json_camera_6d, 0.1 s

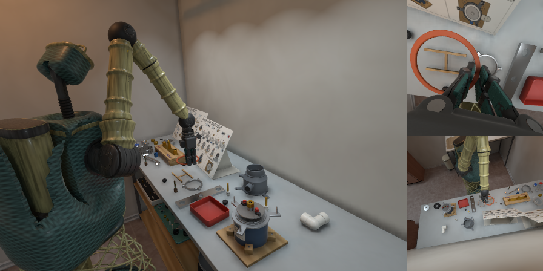R -69 142 1283, 8 95 30, 40 25 -88, 13. Base. Camera 667, -7 -95 -32
{"arm": {"position": [-0.069, 0.142, 1.283], "rotation": [0.912, -0.193, 0.361, 0.402, 0.249, -0.881], "gripper": 0.013}, "base": [0.000, 0.000, 0.000]}

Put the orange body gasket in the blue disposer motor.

{"arm": {"position": [-0.024, 0.135, 1.252], "rotation": [0.953, -0.156, 0.261, 0.292, 0.235, -0.927], "gripper": 0.000}, "base": [0.000, 0.000, 0.000]}
